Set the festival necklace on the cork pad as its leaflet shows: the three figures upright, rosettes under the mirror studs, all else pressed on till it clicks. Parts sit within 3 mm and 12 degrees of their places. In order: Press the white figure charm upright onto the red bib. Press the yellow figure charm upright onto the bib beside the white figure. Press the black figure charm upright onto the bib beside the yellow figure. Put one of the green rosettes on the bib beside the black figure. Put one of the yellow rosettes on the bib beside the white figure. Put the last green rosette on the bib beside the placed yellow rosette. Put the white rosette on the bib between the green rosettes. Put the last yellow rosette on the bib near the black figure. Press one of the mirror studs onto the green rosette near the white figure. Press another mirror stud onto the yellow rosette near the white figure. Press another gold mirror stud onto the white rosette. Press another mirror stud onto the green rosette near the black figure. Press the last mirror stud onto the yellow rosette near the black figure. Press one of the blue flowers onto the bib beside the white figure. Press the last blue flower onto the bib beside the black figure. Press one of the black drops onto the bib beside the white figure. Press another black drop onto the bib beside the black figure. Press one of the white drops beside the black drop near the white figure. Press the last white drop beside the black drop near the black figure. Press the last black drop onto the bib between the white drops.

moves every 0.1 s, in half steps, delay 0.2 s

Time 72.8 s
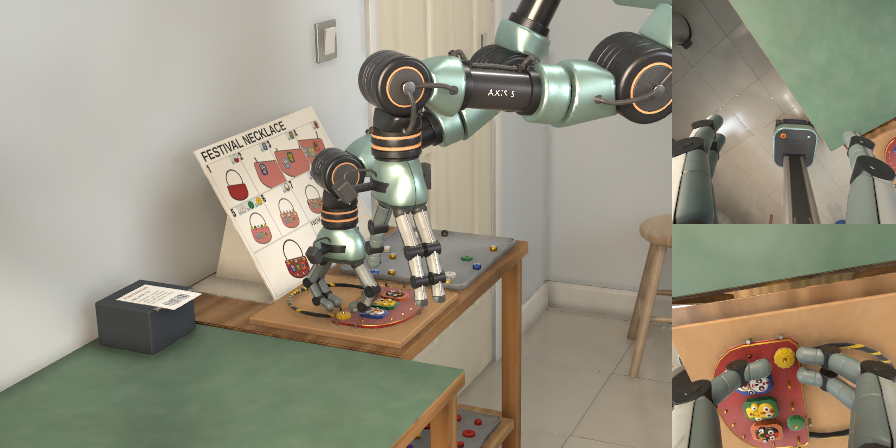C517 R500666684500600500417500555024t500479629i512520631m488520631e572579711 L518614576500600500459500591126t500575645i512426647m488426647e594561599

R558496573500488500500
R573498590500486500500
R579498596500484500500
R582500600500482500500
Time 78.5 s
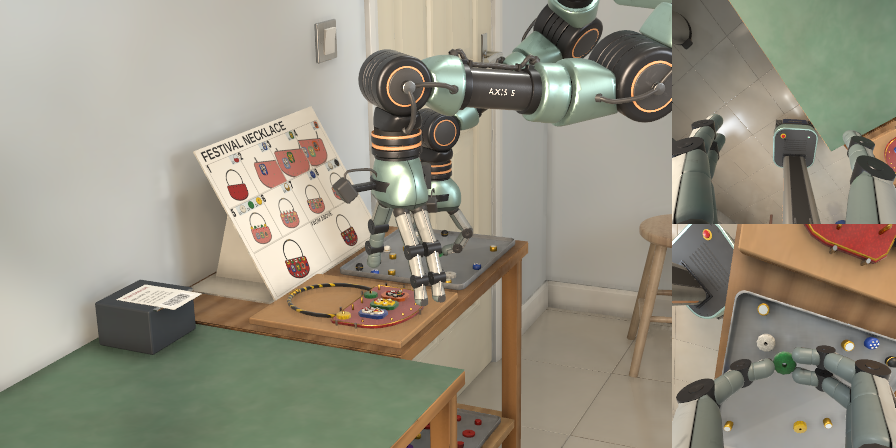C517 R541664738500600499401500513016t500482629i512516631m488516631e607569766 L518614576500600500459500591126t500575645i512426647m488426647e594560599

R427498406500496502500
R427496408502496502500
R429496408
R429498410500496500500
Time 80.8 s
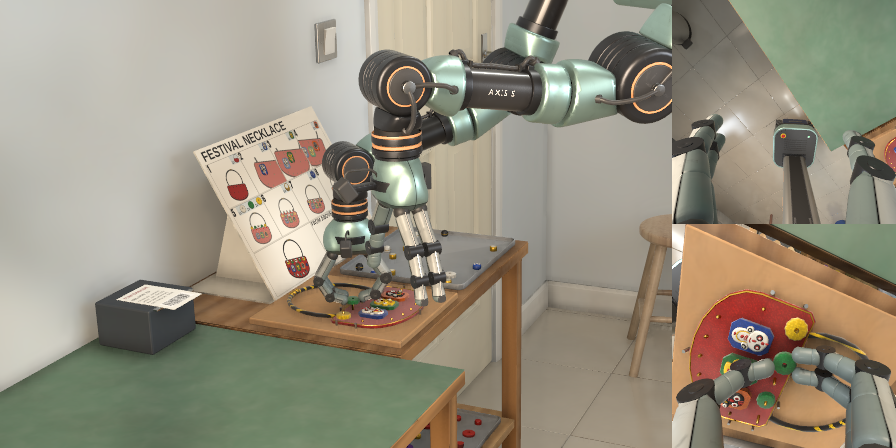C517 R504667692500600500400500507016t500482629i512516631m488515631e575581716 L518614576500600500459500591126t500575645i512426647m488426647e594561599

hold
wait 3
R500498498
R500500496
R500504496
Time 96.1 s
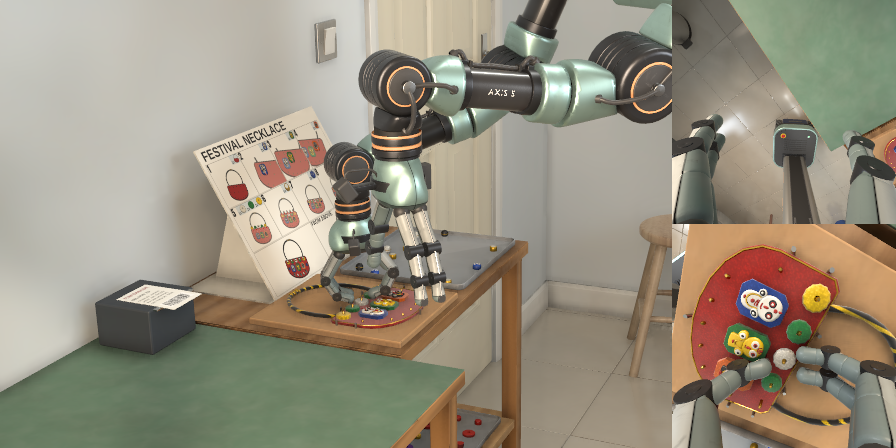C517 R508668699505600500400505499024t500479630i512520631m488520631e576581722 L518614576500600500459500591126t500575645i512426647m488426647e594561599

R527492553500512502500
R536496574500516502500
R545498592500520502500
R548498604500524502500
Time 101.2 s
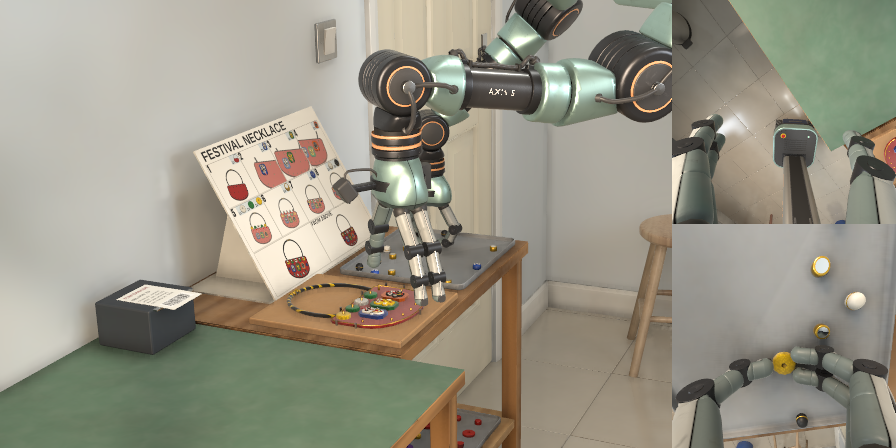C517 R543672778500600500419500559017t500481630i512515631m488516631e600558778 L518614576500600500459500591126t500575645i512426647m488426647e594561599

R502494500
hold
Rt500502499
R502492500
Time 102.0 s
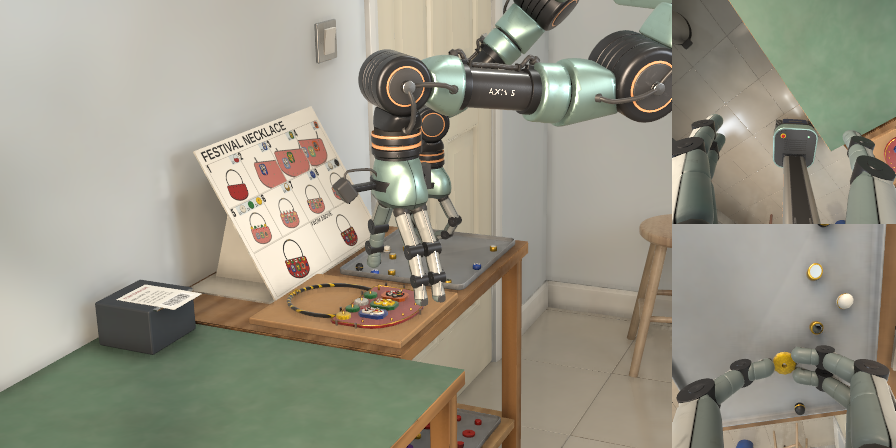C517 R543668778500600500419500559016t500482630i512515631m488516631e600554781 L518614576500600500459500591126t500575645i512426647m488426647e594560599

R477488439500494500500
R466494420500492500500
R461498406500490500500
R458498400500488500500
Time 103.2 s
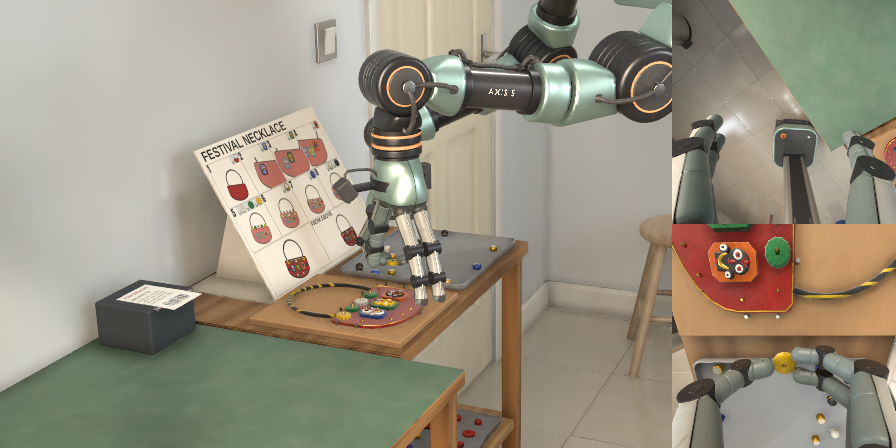C517 R520664725500600500409500541016t500482630i512515631m488516631e592579748 L518614576500600500459500591126t500575645i512426647m488426647e594561599

R484500455500496500500
R493502476
R497504488500498502500
R500506494
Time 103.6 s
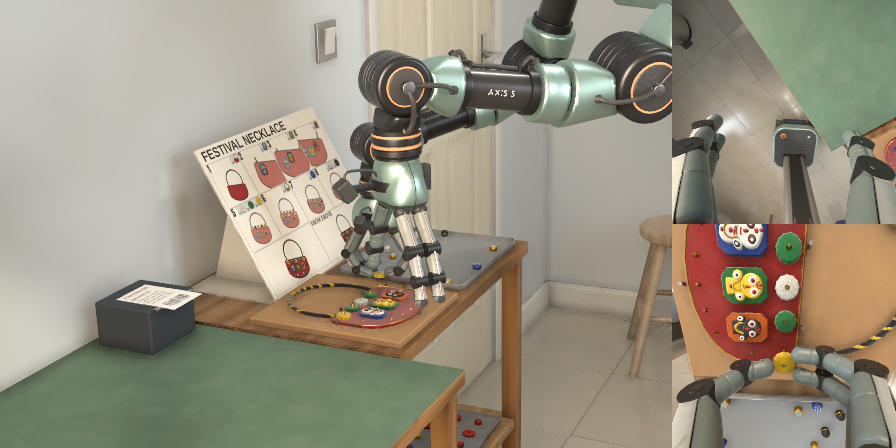C517 R516665715500600500407500538016t500482630i512515631m488516631e588581739 L518614576500600500459500591126t500575645i512426647m488426647e594561599

R502504498
R502504500500500500500
R502504500
hold
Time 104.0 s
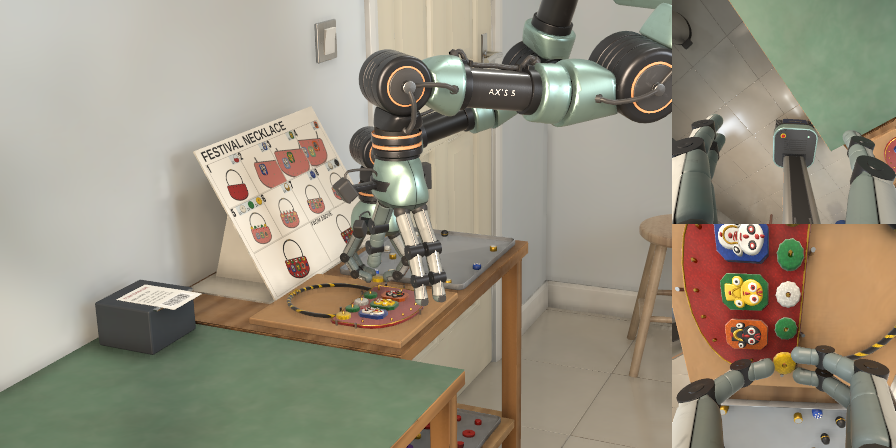C517 R515666714500600500407500537016t500482630i512515631m488516631e588582737 L518614576500600500459500591126t500575645i512426647m488426647e594561599

R502500500
hold
hold
hold
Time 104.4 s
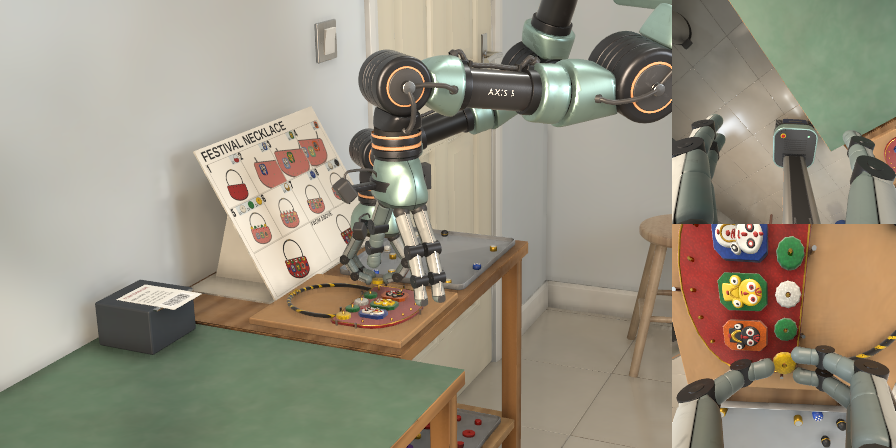C517 R515667714500600500407500537016t500482630i512515631m488516631e587582737 L518614576500600500459500591126t500575645i512426647m488426647e594561599

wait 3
R502500500
R504502502
R504504502
R504506500
R502504500
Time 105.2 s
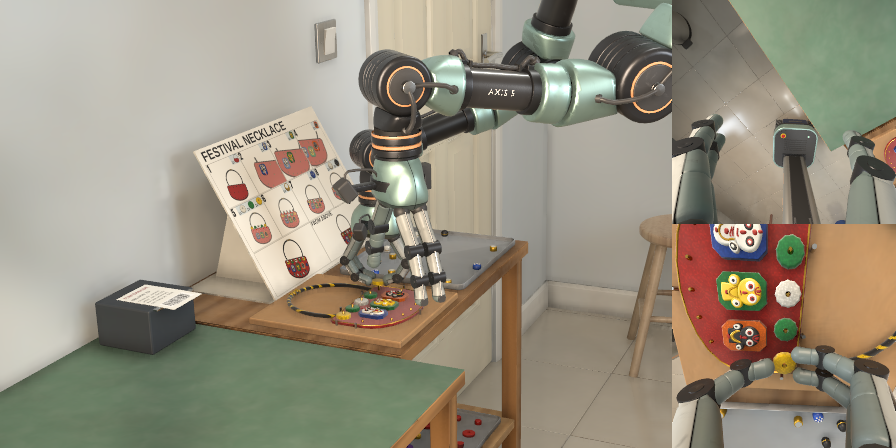C517 R515668714500600500407500537016t500482630i512515631m488516631e587582737 L518614576500600500459500591126t500575645i512426647m488426647e594561599

hold
R502498500
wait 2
R502504500
R502508500
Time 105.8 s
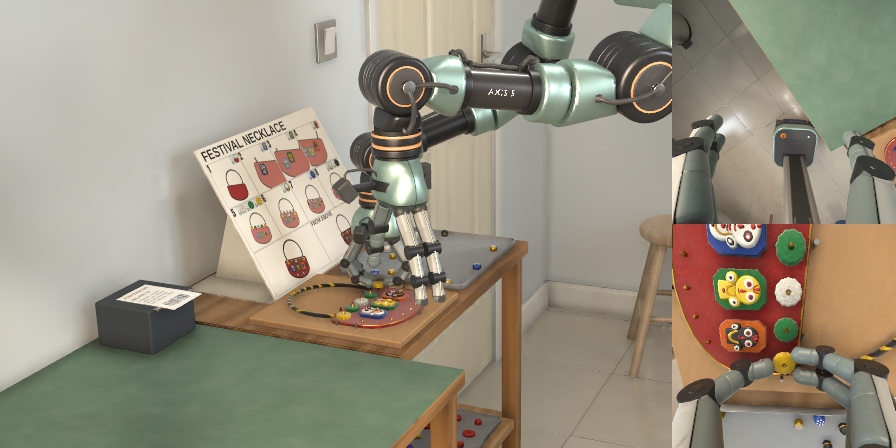C517 R515669714500600500407500537016t500482630i512515631m488516631e587582736 L518614576500600500459500591126t500575645i512426647m488426647e594561599

hold
R502500498
hold
hold
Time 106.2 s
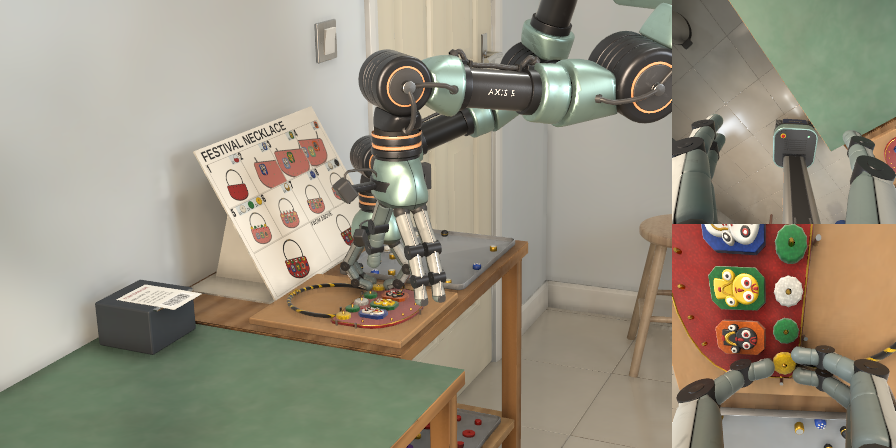C517 R515670714500600500407500537016t500482630i512515631m488516631e587582736 L518614576500600500459500591126t500575645i512426647m488426647e594561599

hold
Rt500501500i500499500m500499500
Rt500499500i500501500m500501500
Rt500497500i500503500m500502500
Rt500496500i500504500m500504500
Rt500497500i500505500
R504498500t500499500i500503500
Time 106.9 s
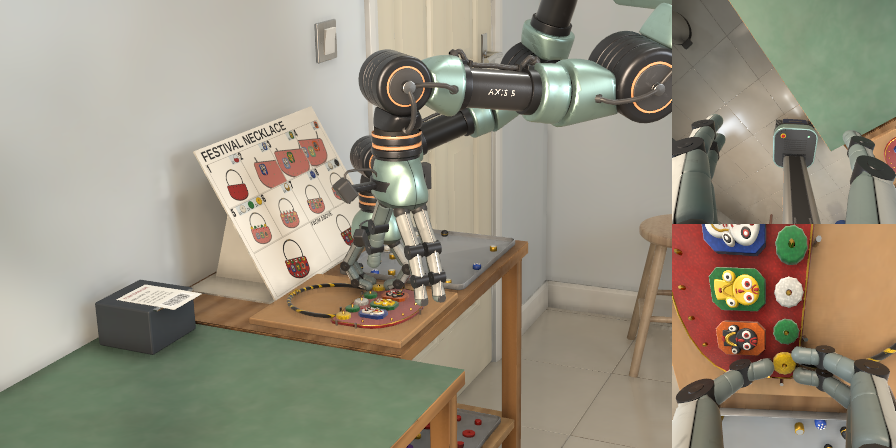C517 R515670714500600500407500537018t500481630i512516631m488517631e587582735 L518614576500600500459500591126t500575645i512426647m488426647e594561599

hold
hold
hold
R502490500t500502499i500499499m500499499
R502482500t500504499i500498499m500497499
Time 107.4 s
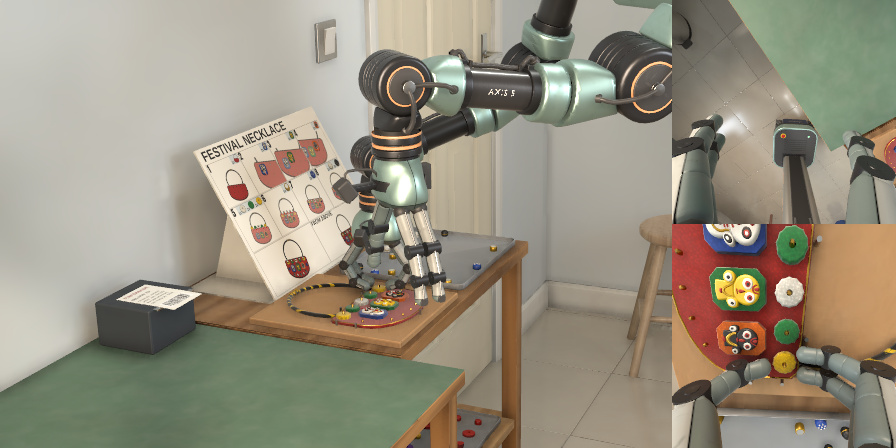C517 R515670714500600500407500537024t500479630i512520631m488520631e587582735 L518614576500600500459500591126t500575645i512426647m488426647e594561599

R502476500t500502499i500499499m500499499
R504474504t500502499i500498499m500498499
R505478516t500501500
R506486532i500499500
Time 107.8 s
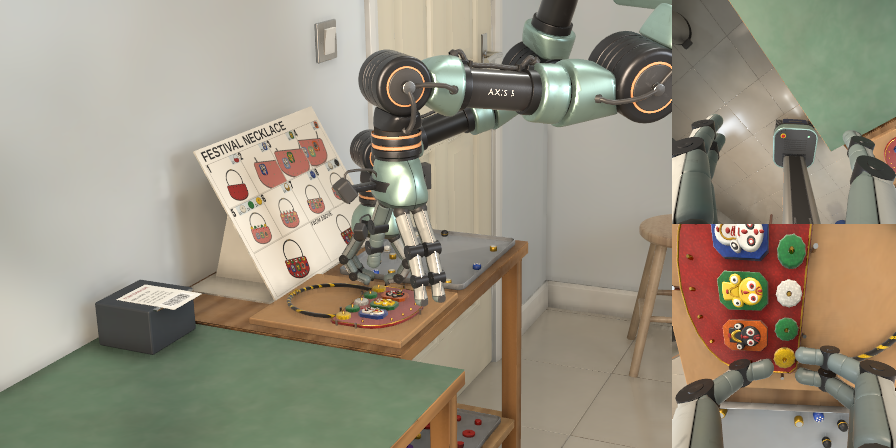C517 R516667714500600500407500537020t500481629i512519630m488518630e588582737 L518614576500600500459500591126t500575645i512426647m488426647e594561599

R511492557
R517496583i500499500
R522498603500498500500t500499501i500500501m500500501
R522498615t500501500i500499500m500499500
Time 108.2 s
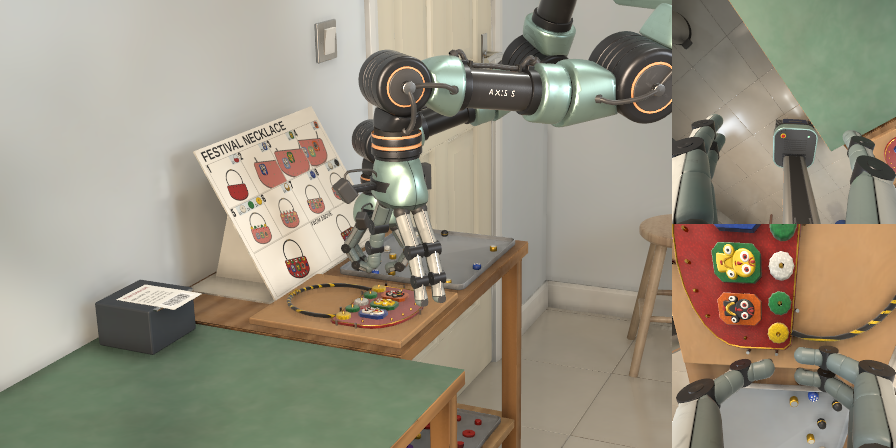C517 R517664723500600500407500537018t500482629i512518630m488517630e589580743 L518614576500600500459500591126t500575645i512426647m488426647e594561599

R522498617
R522498615t500501500m500499500
R522506607500498500500t500501500i500499500m500499500
R519512597i500499500
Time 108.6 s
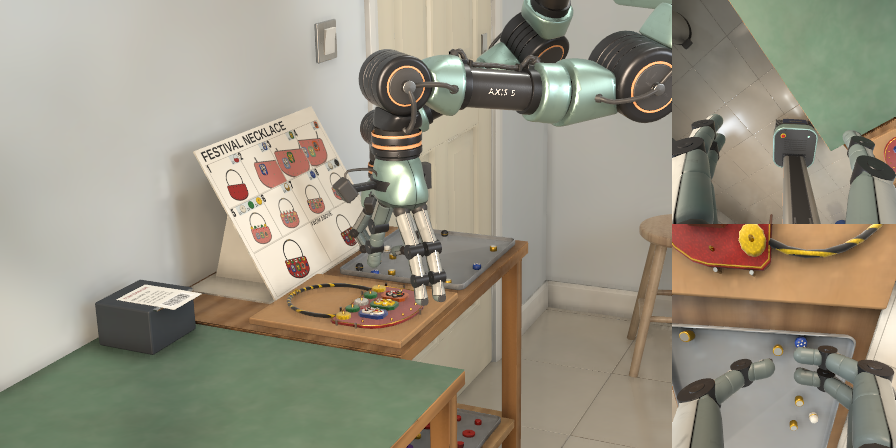C517 R521664746500600500407500536017t500483629i512517630m488517630e591572760 L518614576500600500459500591126t500575645i512426647m488426647e594561599

R516518569
R510516543t500501500i500499500m500499500
R507510522t500499500i500501500m500501500
Rt500501500i500499500m500499500
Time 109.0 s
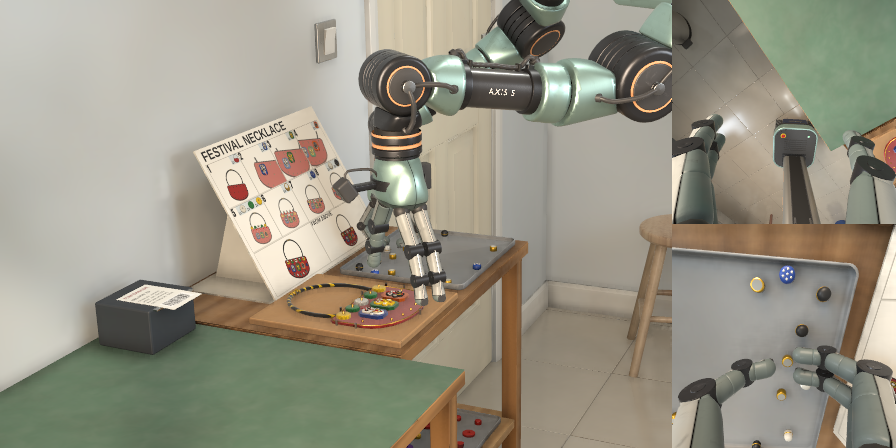C517 R524668764500600499406500535016t500483629i512516630m488516630e591565769 L518614576500600500459500591126t500575645i512426647m488426647e594561599

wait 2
Rt500501499i500499500m500499500
Rt500500501m500500501
hold
Rt500499501
hold
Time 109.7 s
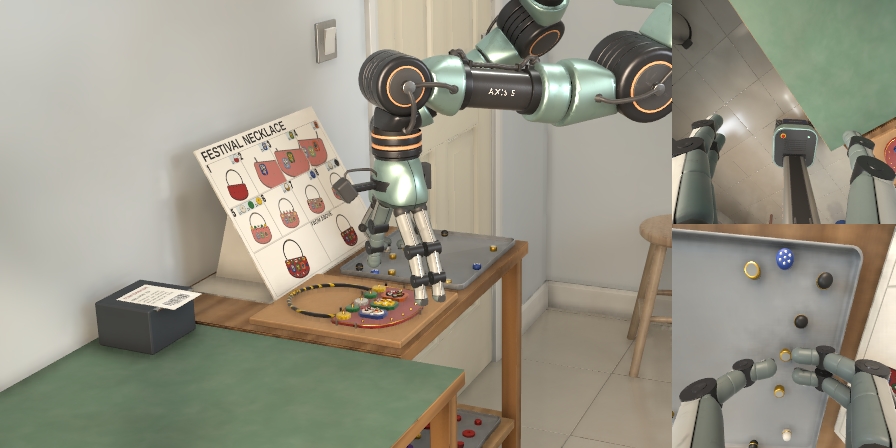C517 R525669766500600500406500535014t500484630i512515630m488516631e591565769 L518614576500600500459500591126t500575645i512426647m488426647e594561599

hold
R502506500
R504516500
R504520498
R502518498
R502512500
R502508500
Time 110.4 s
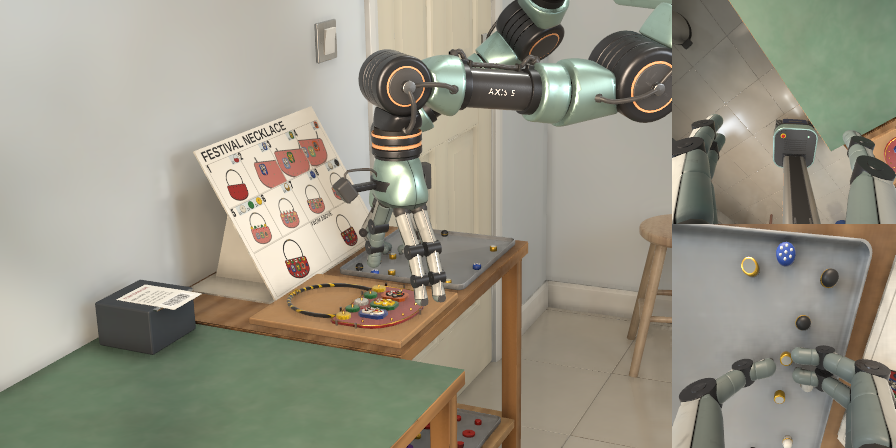C517 R525672766500600500406500535015t500483630i512515630m488516631e590567767 L518614576500600500459500591126t500575645i512426647m488426647e594561599

hold
hold
hold
hold
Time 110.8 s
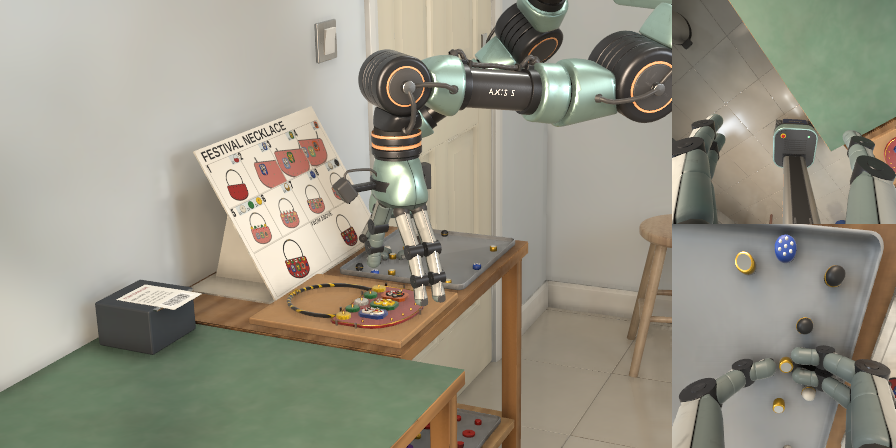C517 R525674766500600500406500535014t500484630i512515630m488515631e589568765 L518614576500600500459500591126t500575645i512426647m488426647e594561599

Rt500504500i500497501m500496500
Rt500505500i500496501m500495500
Rt500505500i500495501m500495500
R502494498t500504500i500495500m500495500
R502488498t500499500i500495500m500495500
R502480500t500500499i500499499m500499499
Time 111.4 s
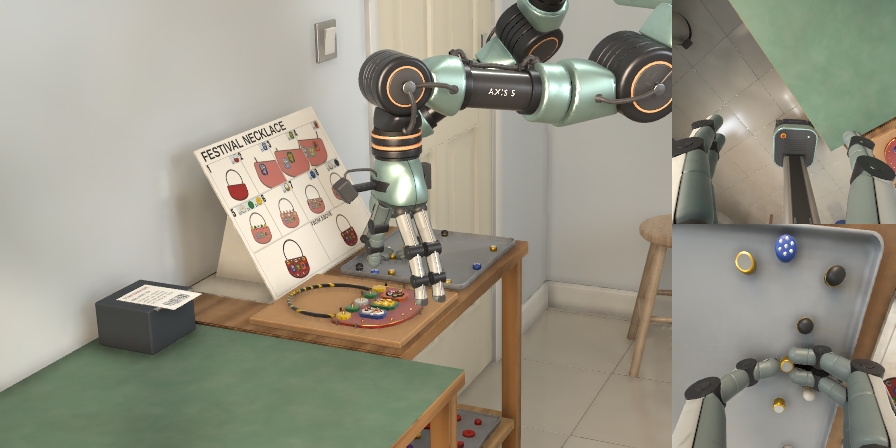C517 R525674766500600500406500535007t500488630i512512631m488512631e589568765 L518614576500600500459500591126t500575645i512426647m488426647e594561599

R502474500t500501498i500499498
R502480500t500504498i500498498m500499499
Ri500498499
hold
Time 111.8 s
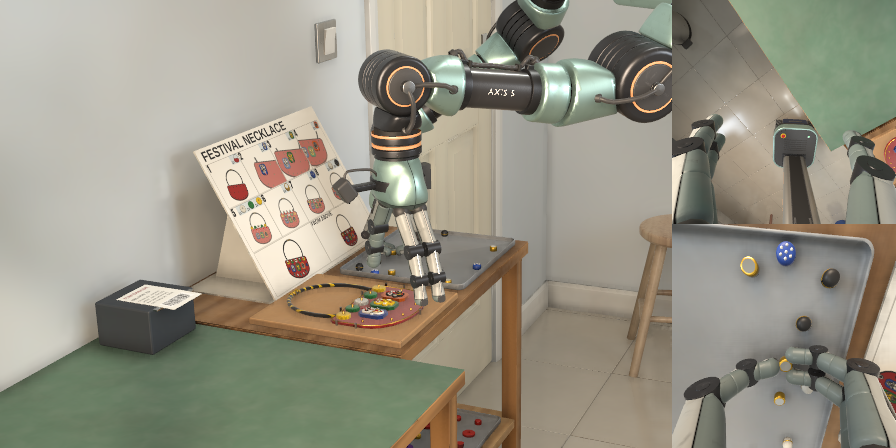C517 R525671766500600500406500535005t500487630i512510631m488509630e590567767 L518614576500600500459500591126t500575645i512426647m488426647e594561599

Rt500502499
R502496498
R502486498
R502474498
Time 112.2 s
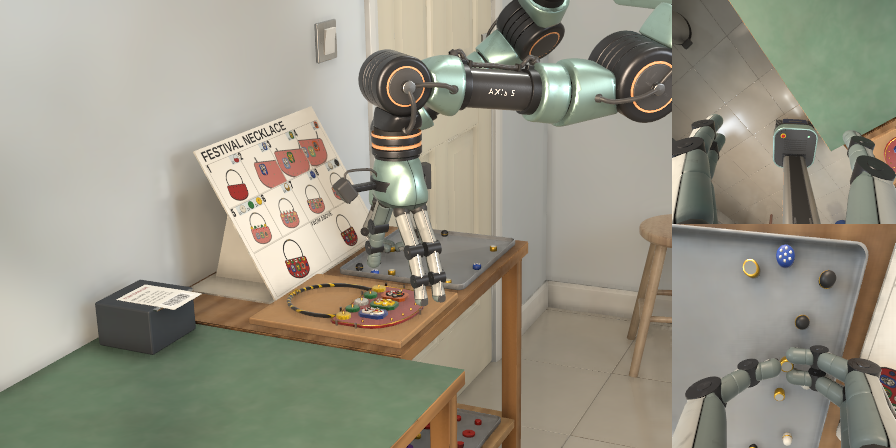C517 R525670766500600500406500535004t500489629i512510631m488509631e590566768 L518614576500600500459500591126t500575645i512426647m488426647e594561599

R499468486
R496472470
R487482441
R479492417
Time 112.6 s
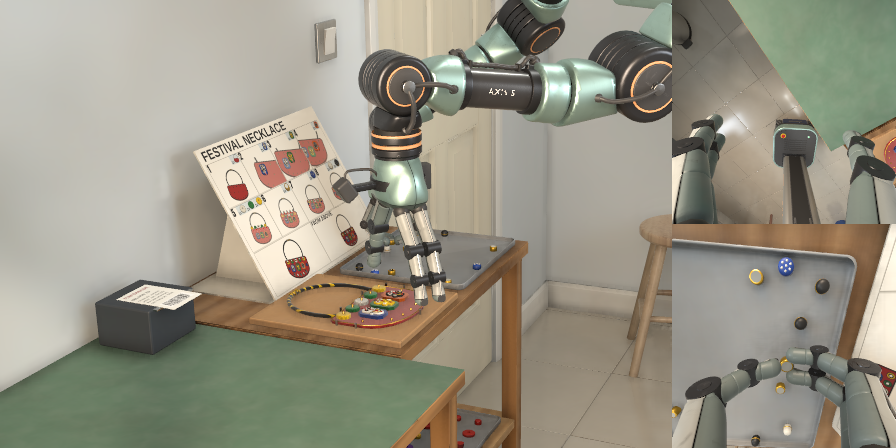C517 R524666764500600500406500535004t500489629i512510631m488509631e591564771 L518614576500600500459500591126t500575645i512426647m488426647e594561599

R472496397
R470496387500498500500
R472496385
R472498383
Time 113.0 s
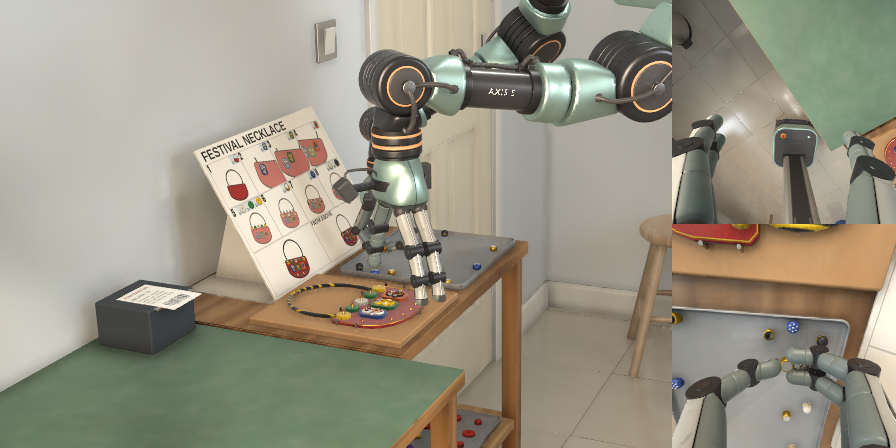C517 R519664747500600500406500535004t500489629i512510631m488509631e590570763 L518614576500600500459500591126t500575645i512426647m488426647e594561599

R472498385
R472498385
R472496385
R470498383500498500500
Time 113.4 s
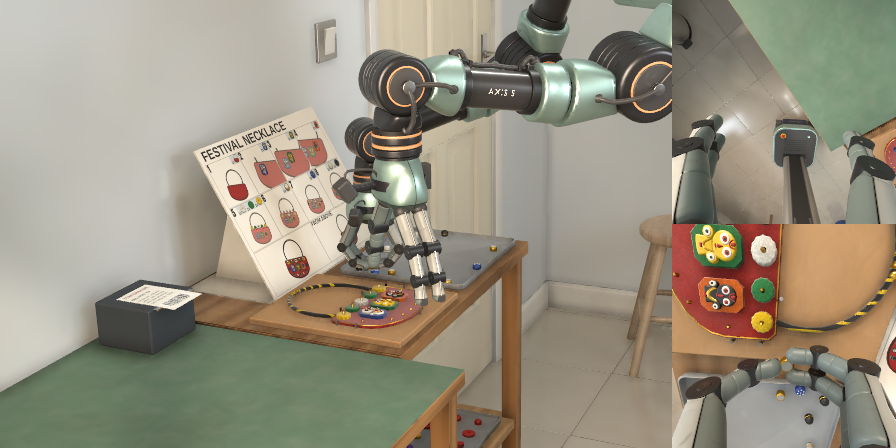C517 R513664723500600500406500535004t500489629i512510631m488509631e586579745 L518614576500600500459500591126t500575645i512426647m488426647e594561599

R472498393
R477500405
R484500433
R492500460
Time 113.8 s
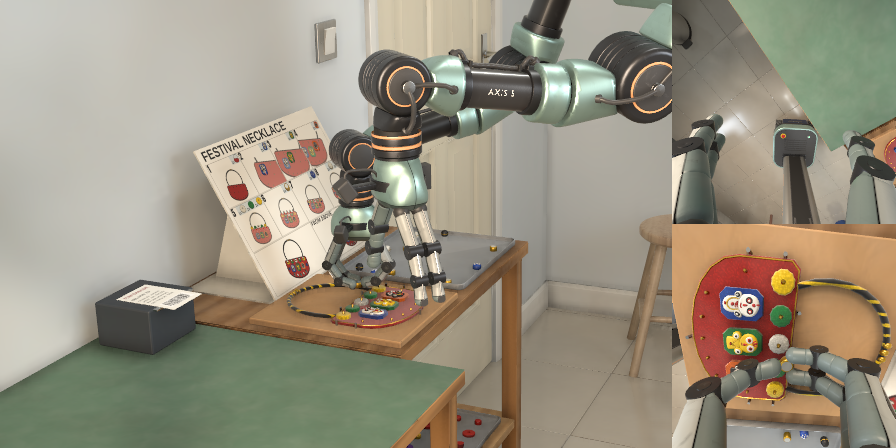C517 R506664700500600500406500534004t500489629i512510631m488509631e580582726 L518614576500600500459500591126t500575645i512426647m488426647e594561599

R497502482
R502506492
R502506496
R502504498
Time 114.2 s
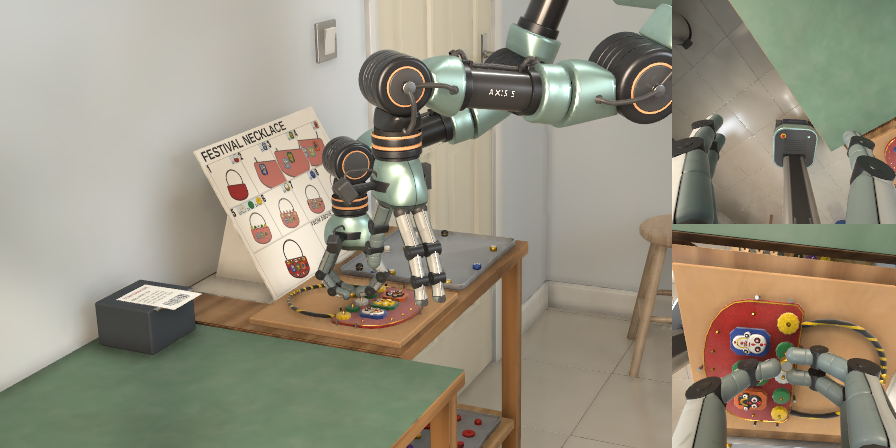C517 R504665692500600500406500534004t500489629i512510631m488509631e576581717 L518614576500600500459500591126t500575645i512426647m488426647e594561599

R502504500
R502504500
hold
R502500500
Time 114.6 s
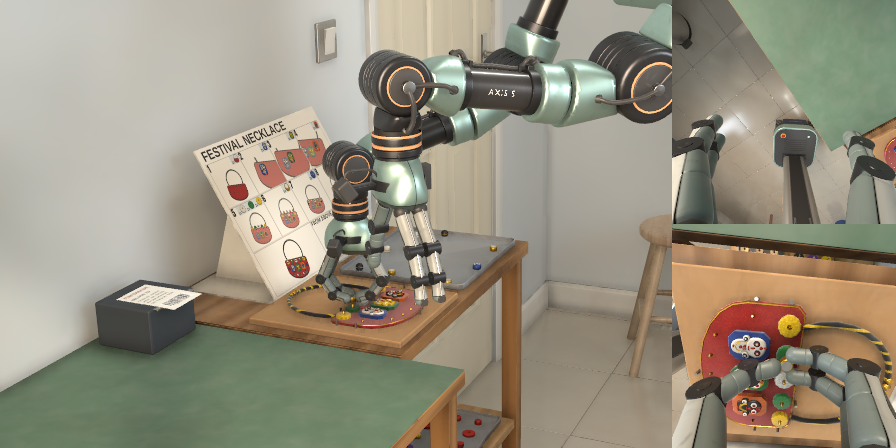C517 R504667692500600500406500534004t500489629i512510631m488509631e575581716 L518614576500600500459500591126t500575645i512426647m488426647e594561599

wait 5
R502498502
hold
hold
hold
hold
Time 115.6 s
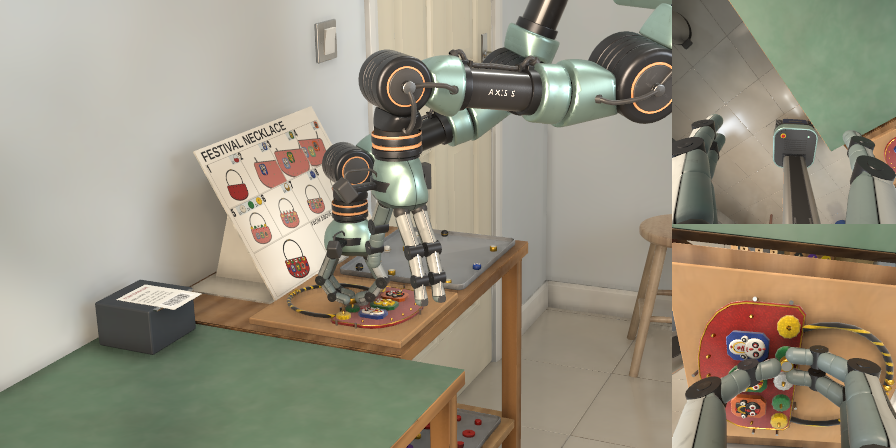C517 R504667692500600500406500534004t500489629i512510631m488509631e575581716 L518614576500600500459500591126t500575645i512426647m488426647e594561599

hold
hold
R504498500
hold
R504502500
R502506500
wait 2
Rt500501500i500497499
R504498500
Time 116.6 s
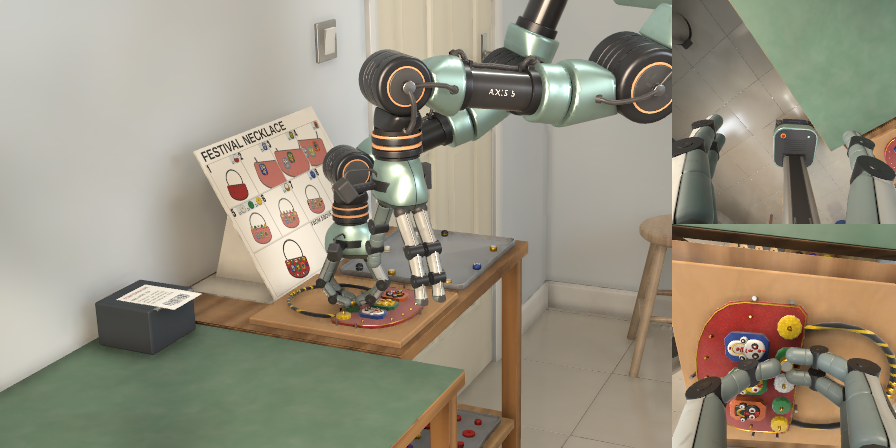C517 R504668692500600500406500534004t500489629i512510631m488509631e575581716 L518614576500600500459500591126t500575645i512426647m488426647e594561599

Ri500498499
Rt500501500i500499500m500499500
Rt500500499i500501500m500501500
Rt500498499i500503500m500503500
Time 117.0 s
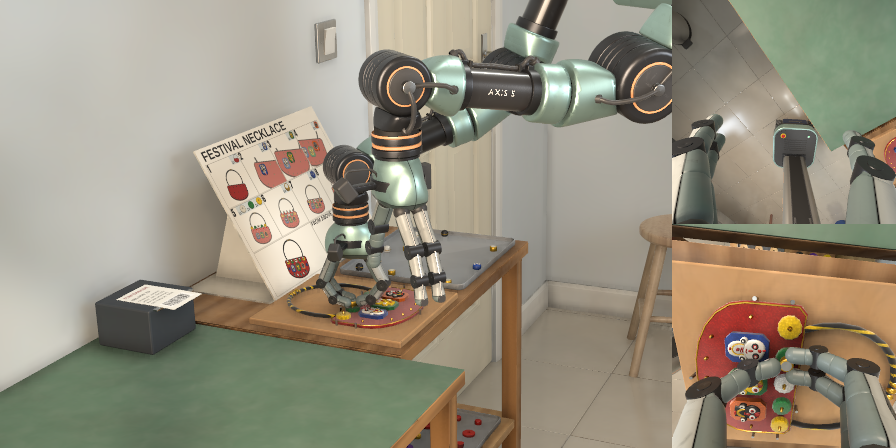C517 R504669692500600500406500534004t500488630i512510631m488509631e575581716 L518614576500600500459500591126t500575645i512426647m488426647e594561599

Rt500496500i500504500m500504500
Rt500497500
hold
Rm500502500
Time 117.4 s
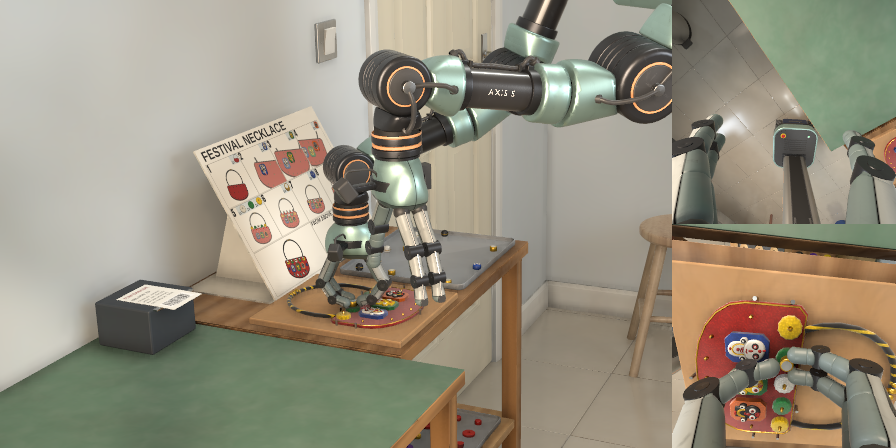C517 R504669692500600500406500534008t500486629i512512631m488511631e575581716 L518614576500600500459500591126t500575645i512426647m488426647e594561599

R502496500
R502486500
R500478500
R488482505502500504500
R478492507502500508500
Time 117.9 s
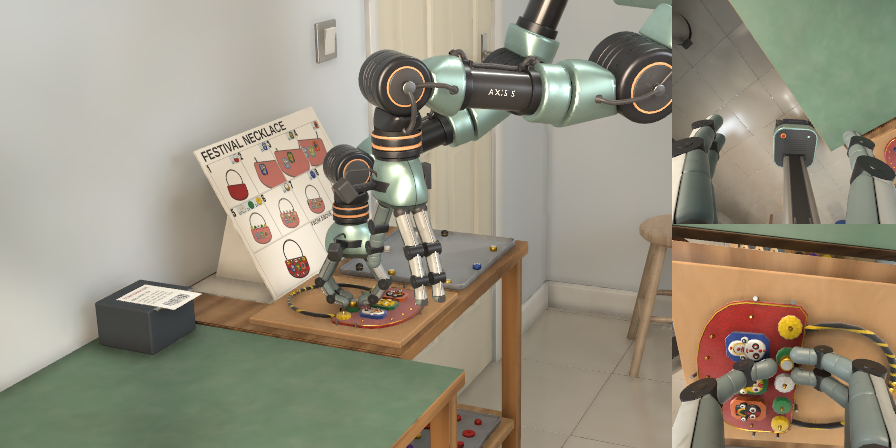C517 R504668692500600500406500534012t500485629i512514631m488514631e575581716 L518614576500600500459500591126t500575645i512426647m488426647e594561599

R482504505
R494510502
hold
hold
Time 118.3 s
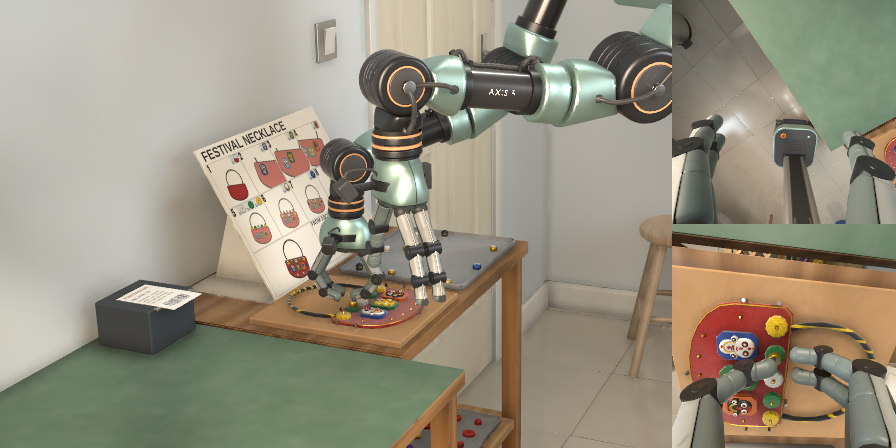C517 R501666693497600501406497534012t500485629i512514631m488514631e574581716 L518614576500600500459500591126t500575645i512426647m488426647e594561599

hold
R502494500t500498501i500501499m500501500
R504486502
R507482514500502500500
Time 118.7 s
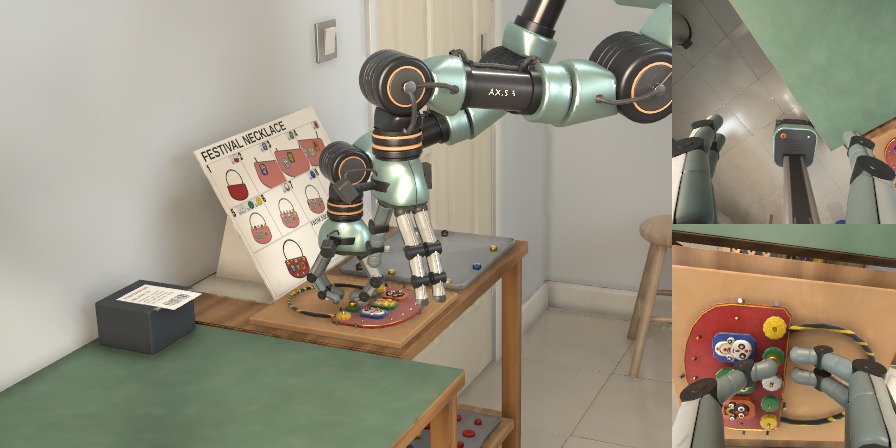C517 R501667693497600501406497534012t500485629i512514631m488514631e574580716 L518614576500600500459500591126t500575645i512426647m488426647e594561599

R514486529500504500500i500501500
R523492557500508500500
R530496580500512500500
R537498598500516500500
